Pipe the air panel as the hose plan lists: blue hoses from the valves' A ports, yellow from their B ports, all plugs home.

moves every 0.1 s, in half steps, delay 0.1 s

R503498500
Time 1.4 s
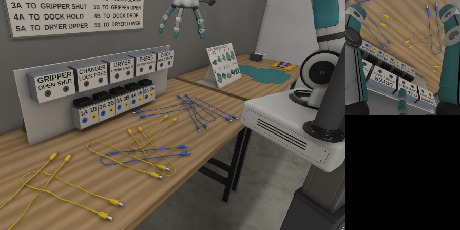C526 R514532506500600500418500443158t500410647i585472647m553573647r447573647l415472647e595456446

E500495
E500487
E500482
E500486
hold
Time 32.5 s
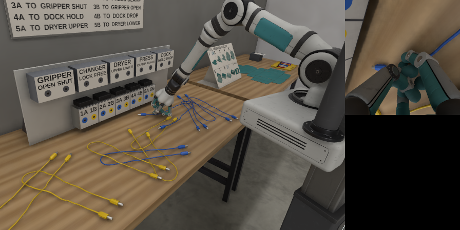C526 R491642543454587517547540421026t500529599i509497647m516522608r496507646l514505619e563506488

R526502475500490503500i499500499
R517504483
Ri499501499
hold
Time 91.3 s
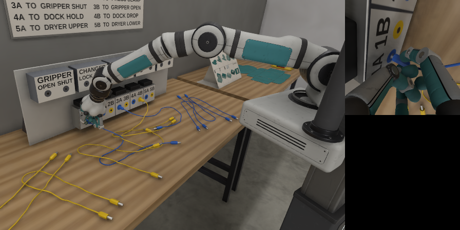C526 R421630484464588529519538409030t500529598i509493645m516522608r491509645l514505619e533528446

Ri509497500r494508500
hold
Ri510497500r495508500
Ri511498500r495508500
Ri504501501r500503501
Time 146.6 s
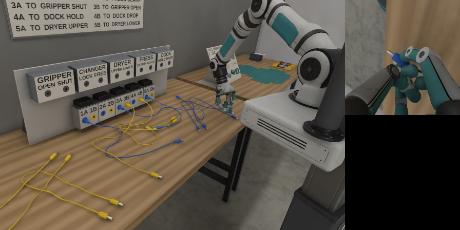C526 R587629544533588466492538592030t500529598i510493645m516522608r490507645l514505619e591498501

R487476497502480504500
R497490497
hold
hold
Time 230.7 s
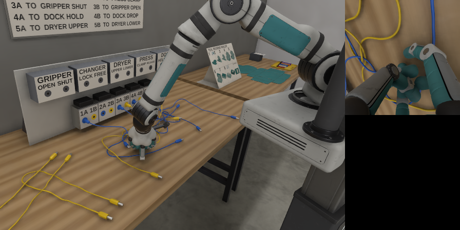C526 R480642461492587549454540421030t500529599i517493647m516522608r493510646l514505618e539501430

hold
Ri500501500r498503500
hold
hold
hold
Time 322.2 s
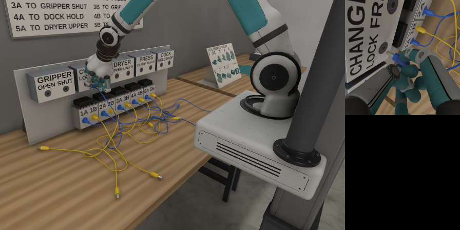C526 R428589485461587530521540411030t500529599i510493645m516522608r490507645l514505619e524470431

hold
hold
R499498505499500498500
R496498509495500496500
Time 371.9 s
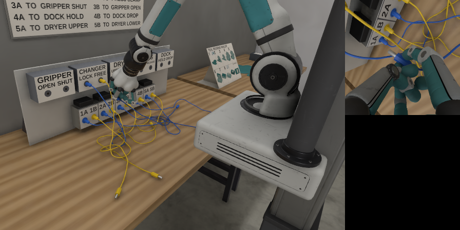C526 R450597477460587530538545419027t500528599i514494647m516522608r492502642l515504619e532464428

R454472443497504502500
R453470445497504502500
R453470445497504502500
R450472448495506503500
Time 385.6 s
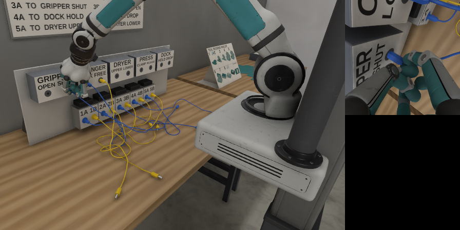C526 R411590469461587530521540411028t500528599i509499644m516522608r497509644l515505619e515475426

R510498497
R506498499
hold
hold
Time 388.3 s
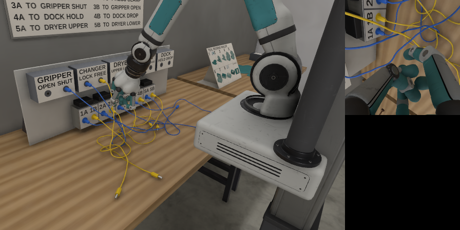C526 R459601473459588524512531406032t500528599i516495646m516522608r491513647l515505619e536463430

R575542569505518501500
R576542568509518499500
R583546572511520498500
R580548566508520498500
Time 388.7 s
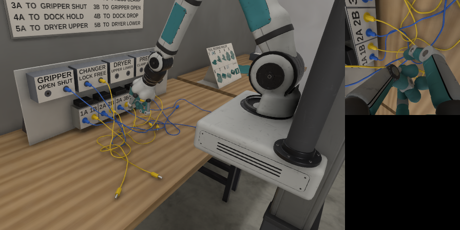C526 R477612489462586534497535406032t500529599i516495646m516522608r491513647l515505619e535466440

R573548563507518496500
R564558555507516491500
R550566545507512491500
R530562526503506493500
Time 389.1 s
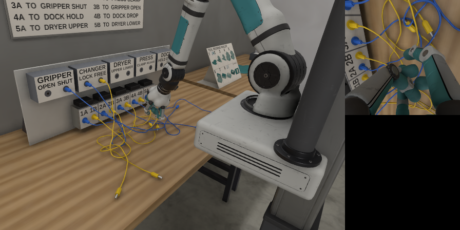C526 R490623501470586541489539409032t500528599i516495646m516522608r491513647l515505619e532475452

R514548508l501500498
R504524500502502499500
R502506499
hold
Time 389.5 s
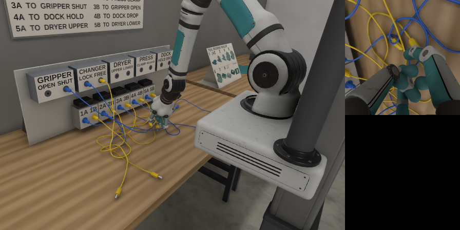C526 R492632503473586542488540409032t500529599i516495646m516522608r491513647l515505619e529480456

hold
Ri490503499r505493499
hold
Ri493502500r504494500
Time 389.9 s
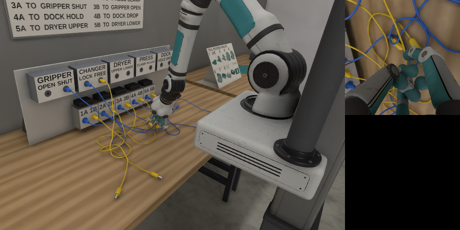C526 R492632503473586542488541409029t500528599i510497646m516522608r494509646l515505619e529480456

hold
hold
hold
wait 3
R498498489500504500500
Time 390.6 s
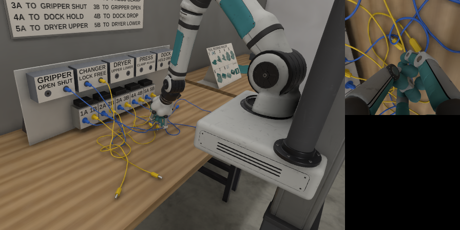C526 R492632503473586542488541409027t500529599i508497647m516522608r495507647l515504619e529480456

R496498477500506500500
R492496472500508500500
R492496472500508500500
R493498474500508500500
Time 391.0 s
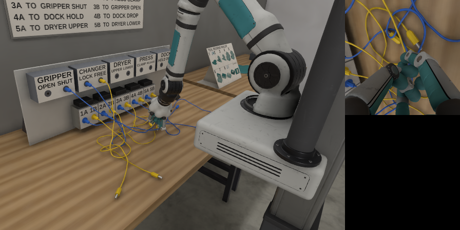C526 R491632497476587544482541410027t500528599i508497647m516522608r495507647l515504619e526479452

R494498475500510500500
R494496475500510500500
R493496474500508500500
R493498474500508500500
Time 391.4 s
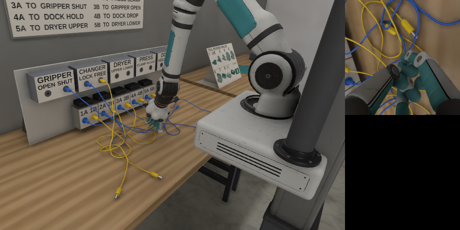C526 R489631492479586545477541412027t500529599i508497647m516522608r495507647l515504619e523479448

R492498472500508500500
R492498467500510500500
R493498465500512500500
R493502469500510500500
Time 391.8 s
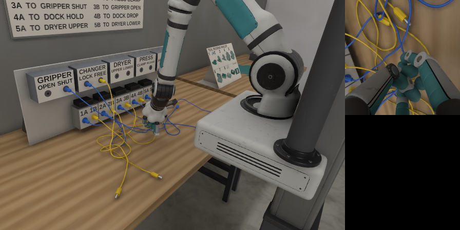C526 R487631485482586547470541414027t500528599i508497647m516522608r495507647l515504619e520478442

R493508476498508501500
R494514483498506501500
R498520489500504500500
R501522495
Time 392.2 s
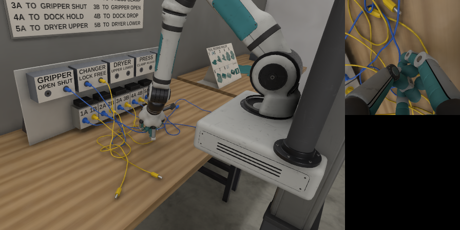C526 R485634481485587548466541415027t500529599i508497647m516522608r495507647l515504619e515481440

R503524498
R503526501
R503526501
R503522501
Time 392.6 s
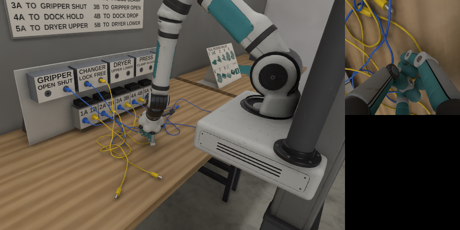C526 R485640481485587548466541415027t500528599i508497647m516522608r495507647l515504619e512486442

R502518499
R502510499
R503502501
Ri500501500
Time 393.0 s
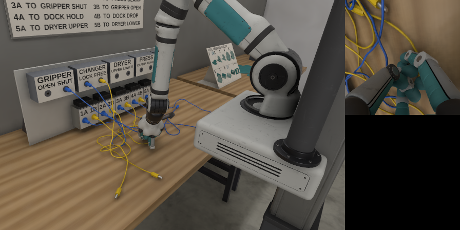C526 R485643481485587548466541415026t500529599i507497646m516522608r495506646l515504619e510488443

Ri501502500r500502501
R503500498i501502501
R512500486500504500500i501503501r500503501
R520500471500508500500i502503501r501504501
R525500464500508500500i503503501
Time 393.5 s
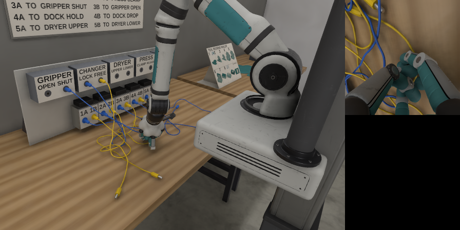C526 R487643478486586548463541416027t500528599i506498647m516522608r494506647l515504619e510488441

R526500461500508500500
R527500460500508500500
R527500460500508500500
R528502462498510501500
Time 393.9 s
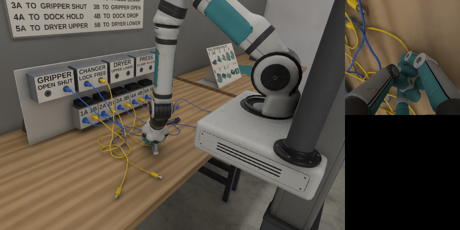C526 R492643469489586549458541419027t500529599i507499647m516522608r495507647l515504619e508487435

R527502463497510499500
R527502460499508498500
R527500460500508500500
R528500462500508500500
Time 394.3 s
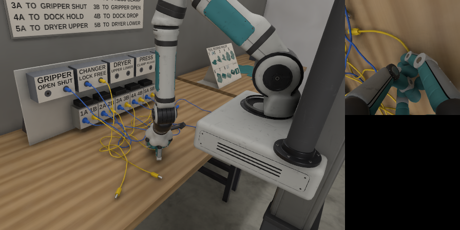C526 R498643460492586550452541422027t500529599i507499647m516522608r495508647l515504619e506487429

R527502463499508498500
R527502463499510498500i501497500r501498499
R524502467500508500500i501495500r502497499
R515500479i502495500r503497499
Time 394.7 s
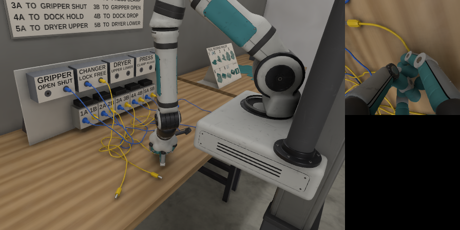C526 R502643454495586550448541425027t500529599i507497646m516522608r494506646l515504619e504487423

Ri502498501r503498499
Ri501501501r502501500
Ri500503500r500502500
R503500501
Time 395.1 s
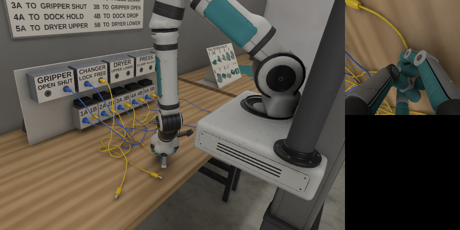C526 R503643453495586550448541425026t500529599i508495647m516522608r496505646l515504619e504487422

hold
Ri500502500
hold
Rr500501501
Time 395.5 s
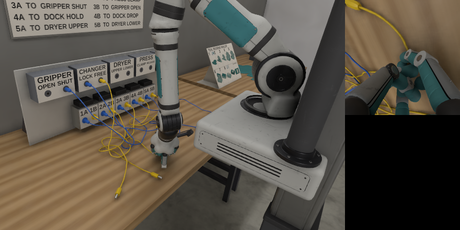C526 R503643453495586550448541425026t500528599i508496647m516522608r495505646l515504619e504487422

hold
hold
hold
hold
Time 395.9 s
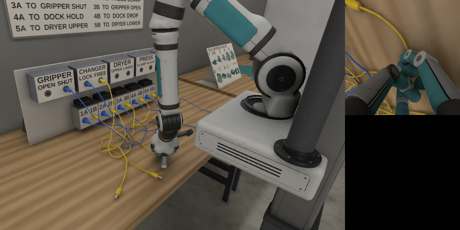C526 R503643453495586550448541425026t500529599i508496647m516522608r495505646l515504619e504487422

hold
hold
hold
hold
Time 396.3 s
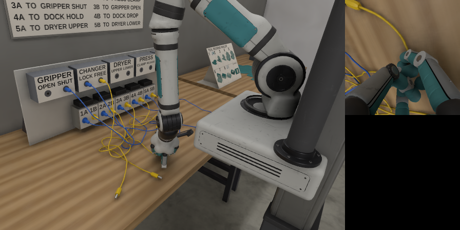C526 R503643453495586550448541425026t500528599i508496647m516522608r495505646l515504619e504487422

hold
hold
hold
hold
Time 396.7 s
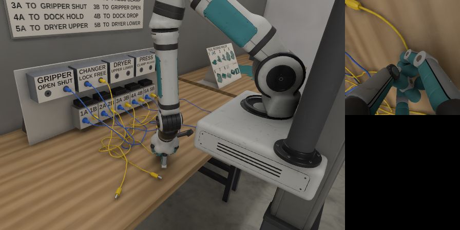C526 R503643453495586550448541425026t500529599i508496647m516522608r495505646l515504619e504487422

hold
hold
hold
hold
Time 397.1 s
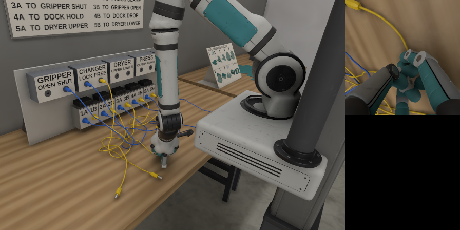C526 R503643453495586550448541425026t500528599i508496647m516522608r495505646l515504619e504487422

hold
hold
hold
R496476509
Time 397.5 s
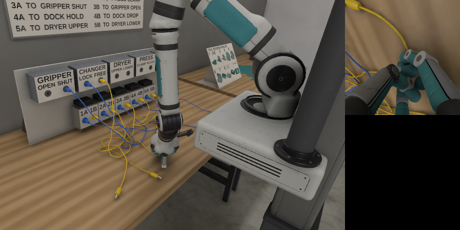C526 R503643453495586550448541425026t500529599i508496647m516522608r495505646l515504619e504487422

R491452520497504502500
R492434521491518512500
R495428519485534525500
R497442523478548534500
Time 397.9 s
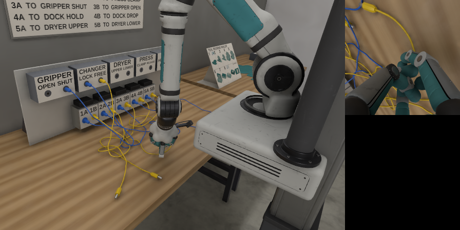C526 R501630457493589545435530431026t500529599i508497647m516522608r495506647l515504619e517473425

R500462528474558534500
R499474533471562534500
R497480537470564532500
R498486543470564527500
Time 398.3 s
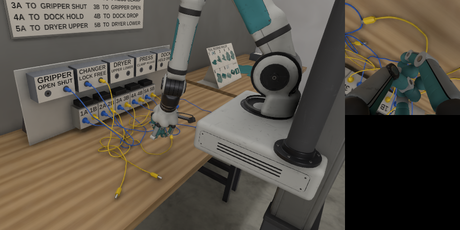C526 R500623464486595528404494472026t500529599i508497647m516522608r495506647l515504619e530466432

R498492548471564525500
R499496545470560520500
R500498542471554518500
R499498540472554515500
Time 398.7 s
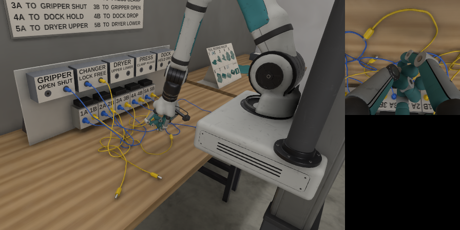C526 R499623472482597515403480514026t500529599i508497647m516522608r495506647l515504619e536466441

R500496542469556511500
R499496545466558509500
R499498549460562508500
R499498552459564506500
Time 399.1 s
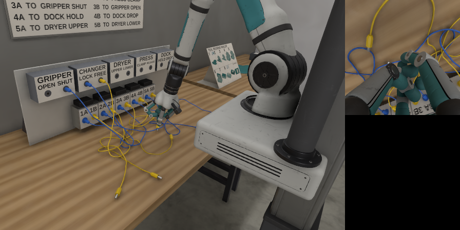C526 R498623482478597498421483559026t500528599i508497647m516522608r495506647l515504619e539469450

R498498555460564499500
R497498558458564493500
R496498559458562488500
R495498561458562481500
